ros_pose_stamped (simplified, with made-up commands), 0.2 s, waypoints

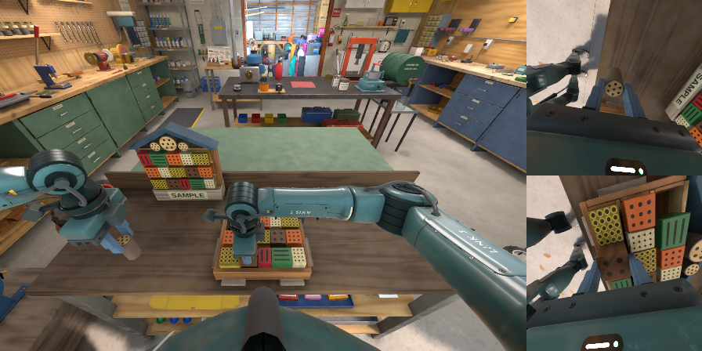R 370 42 113, 7 0 -100, 100 0 7, 47. L 352 336 190, 1 0 -100, 100 4 1, 33. Base. Head 0 40. Camera 114 0 589, 77 0 -64, 0 -100 0
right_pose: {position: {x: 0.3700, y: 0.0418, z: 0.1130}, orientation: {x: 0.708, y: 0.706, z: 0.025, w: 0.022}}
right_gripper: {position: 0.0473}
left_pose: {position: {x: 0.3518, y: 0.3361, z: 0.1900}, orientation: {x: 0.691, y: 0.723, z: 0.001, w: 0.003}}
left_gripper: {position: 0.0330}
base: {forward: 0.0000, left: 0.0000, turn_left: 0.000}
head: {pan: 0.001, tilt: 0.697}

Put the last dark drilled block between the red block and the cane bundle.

right_pose: {position: {x: 0.3687, y: 0.0418, z: 0.1089}, orientation: {x: 0.708, y: 0.706, z: 0.024, w: 0.022}}
right_gripper: {position: 0.0374}
left_pose: {position: {x: 0.3518, y: 0.3361, z: 0.1901}, orientation: {x: 0.691, y: 0.723, z: 0.001, w: 0.003}}
left_gripper: {position: 0.0002}
base: {forward: 0.0000, left: -0.0001, turn_left: 0.000}
